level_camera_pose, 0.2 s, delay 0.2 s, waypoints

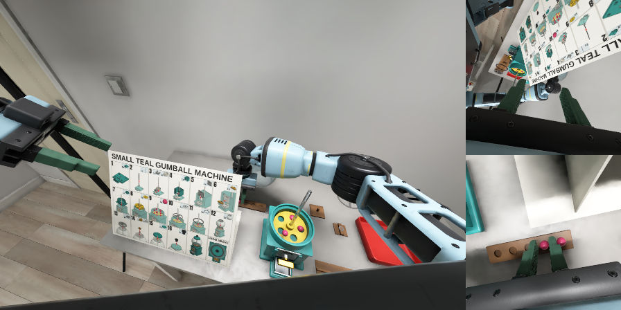R 24 544 339, -7 96 -27, -97 0 23, 20. L -264 203 222, 65 74 17, -25 0 97, 59. Base. Camera 574, 0 67 74, 100 0 0
R506636335493596473403500523020 L434551306565574517475500597059 B500500500

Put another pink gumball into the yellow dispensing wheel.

R506638335493596473403500525020
